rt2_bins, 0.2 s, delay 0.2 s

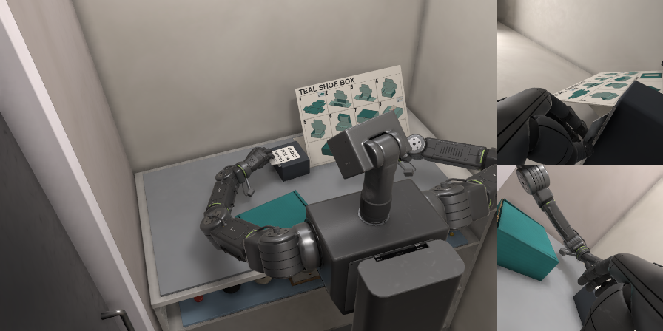R 447 -171 134, 17 43 -89, 33 83 46, 70, tips 13 -2 104, 18 81 106, 3 81 105, -11 81 102, -23 82 89. L 677 68 93, 53 -65 -54, -5 61 -79, 0, tips 12 -35 104, 18 -47 105, 3 -45 106, -11 -40 102, -23 -42 92. Base. Camera -553 375 1203, 73 -13 -67, -26 -96 -9

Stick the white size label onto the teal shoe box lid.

0 128 128 128 128 128 128 33 128 128 128 128 128 128 128 128 128 128 128 128 128 128 128 129 126 134 128 128 128 255 128 128 128 128 128 128 128 128 128 129 129 127 128 128 128 128 128 128
